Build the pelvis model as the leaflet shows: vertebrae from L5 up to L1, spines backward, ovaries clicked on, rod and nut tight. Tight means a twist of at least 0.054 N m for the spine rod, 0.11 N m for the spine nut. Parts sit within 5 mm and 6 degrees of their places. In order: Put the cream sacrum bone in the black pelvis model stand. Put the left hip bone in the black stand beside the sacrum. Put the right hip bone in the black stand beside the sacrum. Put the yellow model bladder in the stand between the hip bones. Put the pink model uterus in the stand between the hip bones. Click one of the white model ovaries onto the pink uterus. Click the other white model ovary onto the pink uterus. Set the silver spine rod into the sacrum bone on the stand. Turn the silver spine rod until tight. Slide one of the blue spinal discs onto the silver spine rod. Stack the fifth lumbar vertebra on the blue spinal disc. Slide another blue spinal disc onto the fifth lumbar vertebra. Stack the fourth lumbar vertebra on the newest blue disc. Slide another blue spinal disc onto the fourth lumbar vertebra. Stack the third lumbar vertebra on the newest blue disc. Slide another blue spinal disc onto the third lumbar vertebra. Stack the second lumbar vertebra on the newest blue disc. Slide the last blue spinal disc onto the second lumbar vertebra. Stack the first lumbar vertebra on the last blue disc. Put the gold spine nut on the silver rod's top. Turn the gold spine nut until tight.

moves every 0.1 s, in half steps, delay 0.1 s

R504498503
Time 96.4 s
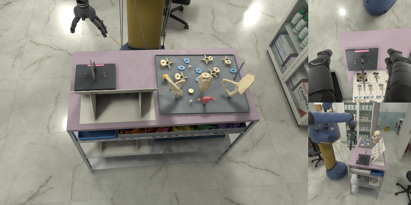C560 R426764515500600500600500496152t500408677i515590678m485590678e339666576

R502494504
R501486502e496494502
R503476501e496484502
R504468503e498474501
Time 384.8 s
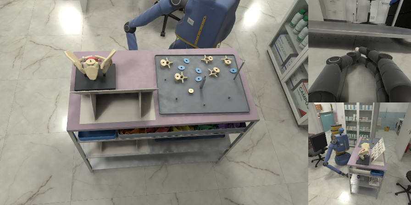C560 R494999551508516402400498492000t500492676i515507678m485507677e472940713

R505492484517496518500t500477500i500520500m500521500
R507490478520496521500t500484500i500516500m500516500
R508488477521494523500e468462474
R507486476524492524500
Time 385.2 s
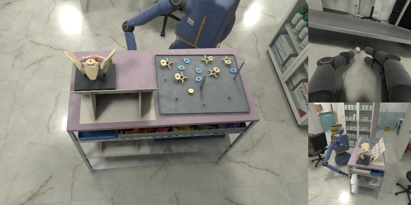C560 R495999547507529405402486488036t500470676i515527678m485529678e466934709

R510488476524490524500i500502500
R509488479523490522500
R504490482519492519500
R501490486514492513500
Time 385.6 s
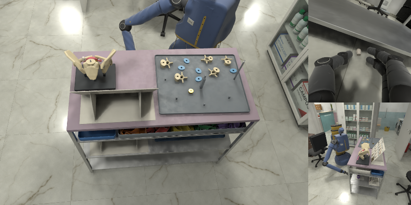C560 R497999543507544411406472479040t500468677i515530678m485531678e461927703

R502492492511494508500
R503492496
hold
hold
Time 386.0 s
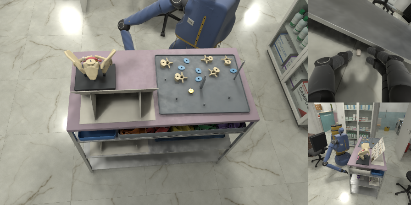C560 R497999542507550414409469474040t500468677i515530678m485531678e460925702

R503496496496502500500t500504500i500497500m500496500e503504494
R503498496490504498500t500502500i500499500m500499500
R504502495483506493500t500505499i500497500m500497500
R504506498477508492500t500505498i500496499m500496499
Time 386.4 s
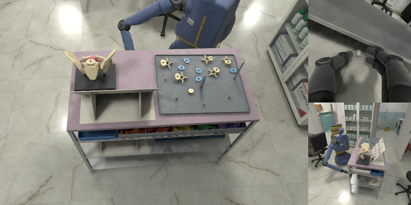C560 R497999541506546411408469478035t500471677i515528678m485529678e462928702

R503508501475508491500t500505499
R500508500477508492500
R500506496484506495500t500497502i500501501m500501501
R502506487t500496501m500501501
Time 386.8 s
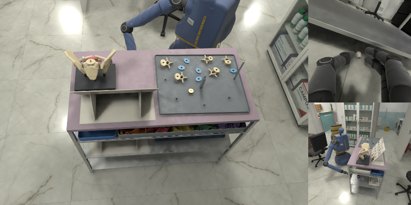C560 R498999541504533406405473486027t500476675i515525677m485525677e467935704

R501504486
R499502485
R501502484
R502502483
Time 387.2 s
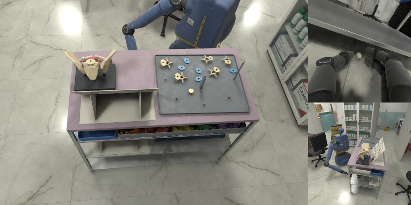C560 R498999537503529404404473489032t500472676i515526678m485527678e470938701

R502502483
R498502483e505504479
R499500485e503504480
R500500487e505506484
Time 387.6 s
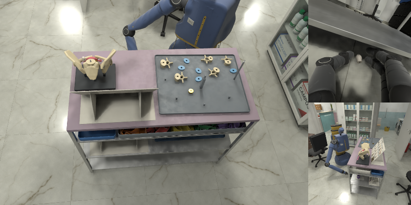C560 R498999534503529404404473489032t500472676i515526678m485527678e471939697

R502502492
R501498497
hold
Rt500503500i500496500m500496500
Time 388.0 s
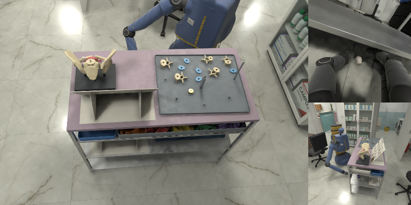C560 R498999532503529404404473489032t500472676i515526678m485527678e471940696

Rt500504500i500495500m500495500
Rt500504500i500495500m500495500
Rt500504500i500495500m500495500
Rt500504500i500495500m500495500
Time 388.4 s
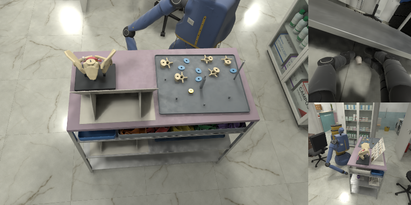C560 R498999532503529404404473489022t500476676i515521678m485521678e471940696

Rt500504500i500495500m500495500
Rt500504500i500495500m500495500
Rt500504500i500495500m500495500
Rt500504500i500495500m500495500
